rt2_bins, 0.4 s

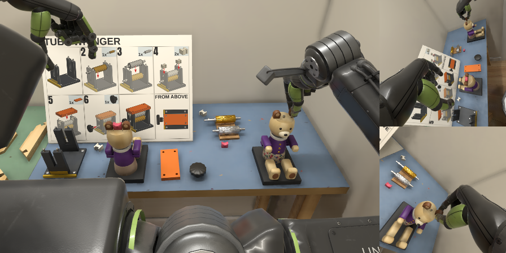R 421 -470 172, 8 -19 -98, 100 1 8, 0, tips 16 35 125, 16 56 126, 7 45 63, -10 43 56, -22 42 51. L 389 1 321, 0 0 -100, -57 82 0, 43, tips 15 -7 124, 15 -86 125, 6 -43 74, -10 -41 65, -21 -39 60. Camera -109 -205 546, 78 -3 -62, -4 -100 0

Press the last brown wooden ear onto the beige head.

0 127 127 128 123 129 130 255 128 128 128 128 128 128 128 128 128 128 128 128 128 128 128 128 128 128 128 128 128 141 128 128 128 128 128 128 128 128 128 128 128 128 128 128 128
